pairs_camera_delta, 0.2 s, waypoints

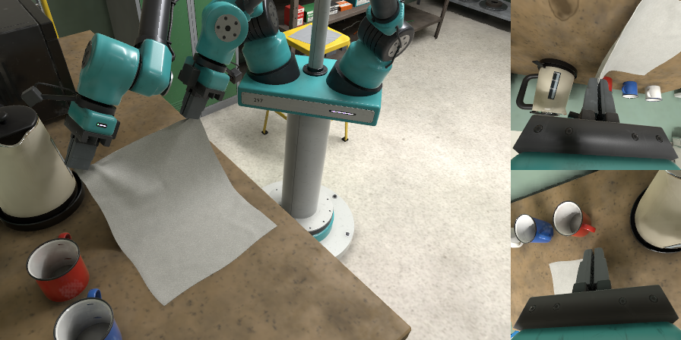R -325 -16 752, -37 91 18, -62 -38 68, 2. L -136 -124 867, -40 85 33, 64 52 -57, 2. Camera 679, 0 -74 -68

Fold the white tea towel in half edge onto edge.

R: position x=+13 y=+8 z=-10 rotation rx=-1.0 ry=-0.7 rz=+0.0 grip=-2 | L: position x=+12 y=+7 z=-9 rotation rx=-0.5 ry=-1.1 rz=-0.3 grip=-2
